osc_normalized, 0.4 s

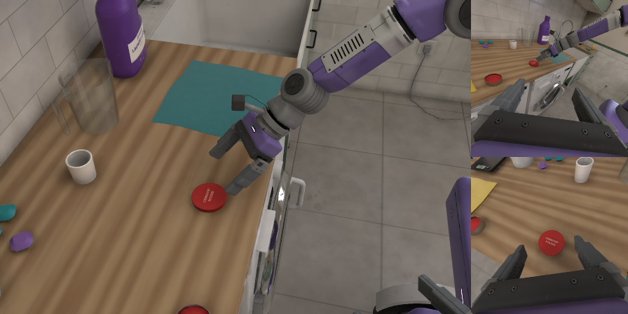R 628 -37 78, 60 38 -70, 53 -85 0, 94. L 328 253 200, 58 -76 -28, -78 -63 9, 94. Camera 467 568 765, 16 -68 -72, -97 -22 0

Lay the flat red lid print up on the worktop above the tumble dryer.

[0.043, 0.028, -0.057, 0.000, 0.000, 0.000, -1.00, 0.000, 0.000, 0.000, 0.000, 0.000, 0.000, -1.00]
